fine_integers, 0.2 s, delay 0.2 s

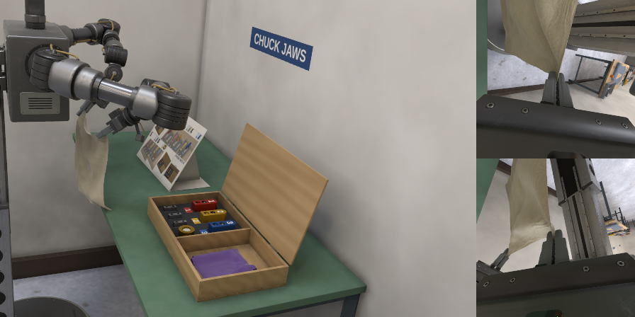R 246 -110 293, -63 46 -63, -59 -81 0, 2. L 222 179 281, -64 -23 -73, -75 1 66, 2. Base. Camera -77 -1770 880, 44 83 -35, 90 -43 12
24561,-10969,29326,-24803,8124,11893,180,22158,17883,28064,17884,-16610,-4485,183,0,0,0

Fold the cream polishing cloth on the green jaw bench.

27491,-11116,26296,-24607,9671,10710,17,25191,17900,24875,18444,-17416,-3481,31,2,0,5
